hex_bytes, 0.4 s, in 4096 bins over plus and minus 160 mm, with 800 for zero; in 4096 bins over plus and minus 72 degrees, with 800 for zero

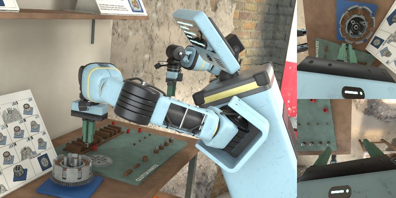R 144 411 1794, 0 100 0, 23 0 97, 100. L -162 445 1211, 0 100 0, -94 0 34, 7. Base. Camera 602, 2 24 97, 100 -9 0

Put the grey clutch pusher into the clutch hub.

80080080080080080016DA129178837FF7FC74FFF3800800800
